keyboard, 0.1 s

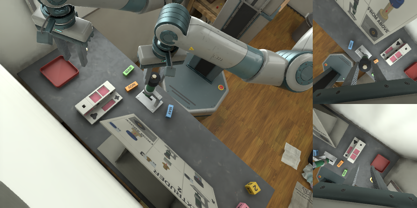R -154 558 355, 0 100 0, -96 0 29, 44. L 99 593 326, 0 100 0, -97 0 -24, 43. Camera 1543, 17 92 36, 98 -18 0

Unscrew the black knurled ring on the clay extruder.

L> q10 x13
